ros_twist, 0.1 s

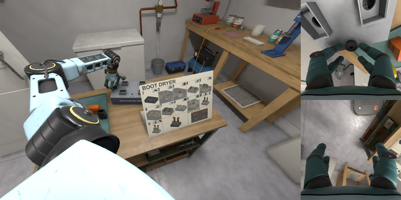R 382 -260 314, 0 0 -100, 0 100 0, 112, tips 19 -66 131, 19 66 131, -19 66 131, -19 -66 131. L 368 643 99, -11 24 -97, -91 -41 0, 39, tips 19 27 131, 19 -28 131, -19 -26 131, -19 27 131. Base. Head 42 48. Camera 111 54 603, 49 45 -75, 67 -74 0

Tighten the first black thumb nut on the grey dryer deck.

right_twist: {linear: {x: 0.000, y: 0.000, z: 0.000}, angular: {x: 0.00, y: 0.00, z: 0.00}}
right_gripper: {position: 0.112}
right_thumb: {thumb_x: 0.000, thumb_y: 0.000, thumb_z: 0.000}
right_index: {index_x: 0.000, index_y: 0.000, index_z: 0.000}
right_middle: {middle_x: 0.000, middle_y: 0.000, middle_z: 0.000}
right_ring: {ring_x: 0.000, ring_y: 0.000, ring_z: 0.000}
left_twist: {linear: {x: -0.012, y: -0.010, z: 0.005}, angular: {x: 0.00, y: 0.01, z: 0.70}}
left_gripper: {position: 0.039}
left_thumb: {thumb_x: 0.000, thumb_y: 0.000, thumb_z: 0.000}
left_index: {index_x: 0.000, index_y: 0.000, index_z: 0.000}
left_middle: {middle_x: 0.000, middle_y: 0.000, middle_z: 0.000}
left_ring: {ring_x: 0.000, ring_y: 0.000, ring_z: 0.000}
cmd_vel: {linear: {x: 0.000, y: 0.000}, angular: {z: 0.00}}
head: {pan: 0.00, tilt: 0.00}
